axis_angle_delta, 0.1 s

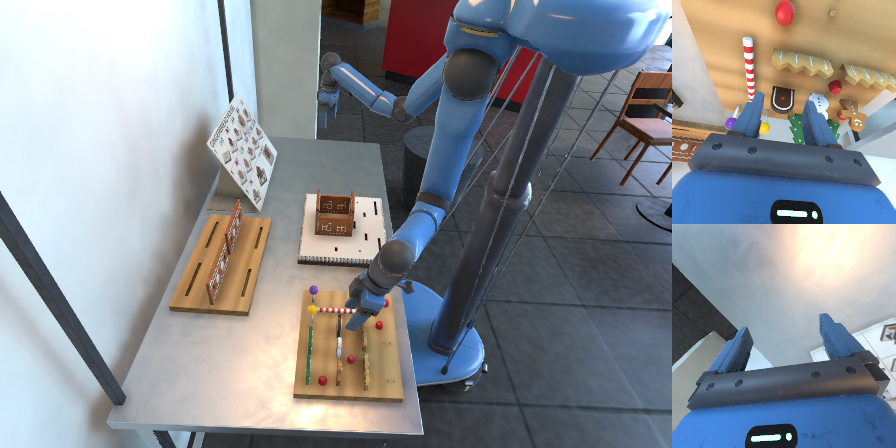R 584 -255 185, 0 0 -100, 0 100 0, 94. L 183 536 92, 32 12 -94, -37 93 0, 54. Base. Camera 58 1104 872, 24 -72 -65, -93 -37 7

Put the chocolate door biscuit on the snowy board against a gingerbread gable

right position: 0.0 0.0 0.0
left position: 0.1 0.0 -0.1
